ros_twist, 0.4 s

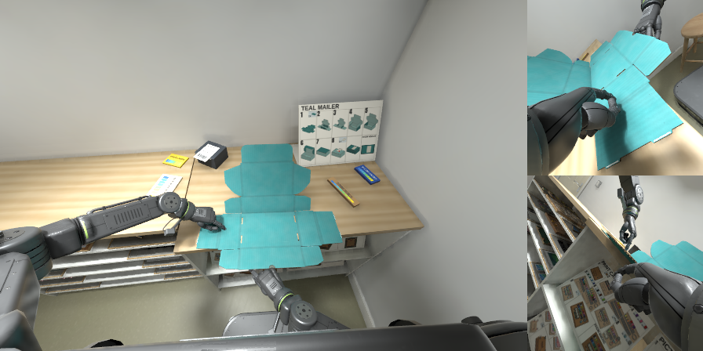R 270 -1 809, 34 24 -91, 74 53 42, 0, tips 28 65 79, 24 93 102, 4 33 54, -8 32 49, -18 32 46. L 445 184 868, 0 -3 -100, -8 100 -3, 0, tips 28 -66 80, 24 -92 103, 5 -34 54, -8 -31 49, -18 -32 45. Base. Head -3 48. Camera 129 -4 1512, 67 -3 -74, -5 -100 0

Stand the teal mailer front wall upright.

right_twist: {linear: {x: 0.000, y: -0.002, z: 0.058}, angular: {x: 0.00, y: 0.01, z: 0.02}}
right_gripper: {position: 0.000}
right_thumb: {thumb_x: 0.000, thumb_y: 0.000, thumb_z: 0.000}
right_index: {index_x: 0.000, index_y: 0.000, index_z: 0.000}
right_middle: {middle_x: 0.000, middle_y: 0.000, middle_z: 0.000}
right_ring: {ring_x: -0.003, ring_y: 0.003, ring_z: 0.000}
right_little: {little_x: 0.000, little_y: 0.000, little_z: 0.000}
left_twist: {linear: {x: 0.000, y: 0.000, z: 0.000}, angular: {x: 0.00, y: 0.00, z: 0.00}}
left_gripper: {position: 0.000}
left_thumb: {thumb_x: 0.000, thumb_y: 0.000, thumb_z: 0.000}
left_index: {index_x: 0.000, index_y: 0.000, index_z: 0.000}
left_middle: {middle_x: 0.000, middle_y: 0.000, middle_z: 0.000}
left_ring: {ring_x: 0.000, ring_y: 0.000, ring_z: 0.000}
left_little: {little_x: 0.000, little_y: 0.000, little_z: 0.000}
cmd_vel: {linear: {x: 0.000, y: 0.000}, angular: {z: 0.000}}
head: {pan: 0.00, tilt: 0.00}
